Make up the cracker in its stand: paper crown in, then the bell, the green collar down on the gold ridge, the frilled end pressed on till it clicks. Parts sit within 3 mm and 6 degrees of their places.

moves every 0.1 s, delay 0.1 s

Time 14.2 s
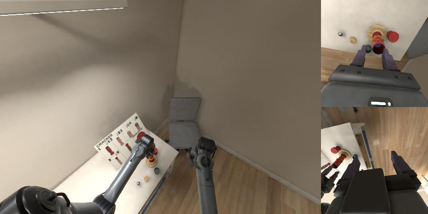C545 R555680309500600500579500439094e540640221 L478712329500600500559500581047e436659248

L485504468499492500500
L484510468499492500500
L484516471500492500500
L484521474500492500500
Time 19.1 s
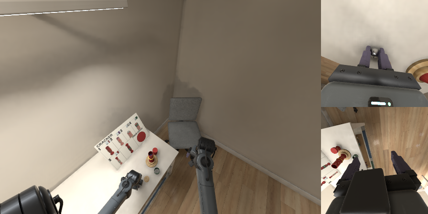C545 R555680309500600500579500439094e540640221 L457756290501600499523500597025e423655220

L501479500500500500497
L501473501500500500497
L502469504500500500497
L505466509500500501497
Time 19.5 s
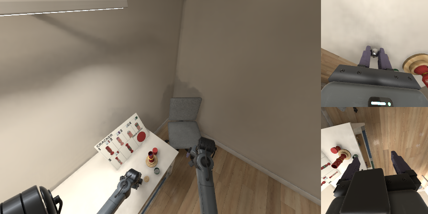C545 R555680309500600500579500439094e540640221 L457747290501600500523500597025e421653217

L509467516
L512469521
L513471522500500499497
L512472521500500500497
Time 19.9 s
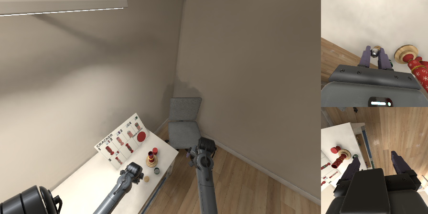C545 R555680309500600500579500439094e540640221 L461732297500600500523500597025e420654219

L511473521
L511472523
L512472523
L512473523
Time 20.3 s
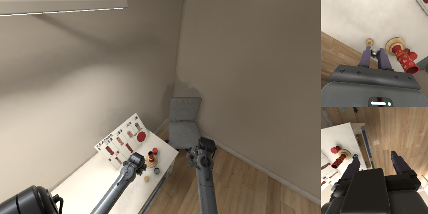C545 R555680309500600500579500439094e540640221 L466720306500600500523500597025e423656227

L513477526500501500497
L515483528500500500497
L517493530
L517501532
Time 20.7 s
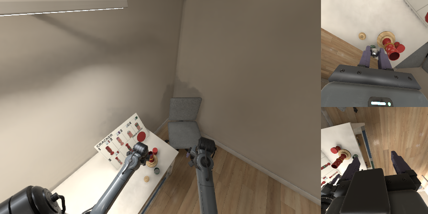C545 R555680309500600500579500439094e540640221 L472710318500600500524500597025e428658238

L514505528
L511507522
L509508515
L507506510
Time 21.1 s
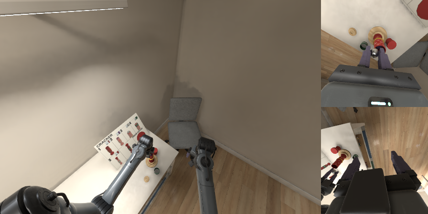C545 R555680309500600500579500439094e540640221 L478711330500600500523501597025e435659250

L504503505500500499497
L501501501500500499497
L500500500
L500500500500500500497
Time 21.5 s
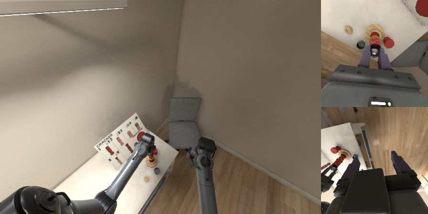C545 R555680309500600500579500439094e540640221 L480713333500600500523500597025e437658253

L500500500500500500497
L500500500500500500497
L500500500500500500497
L500499500500500500497
L500499500500500500497
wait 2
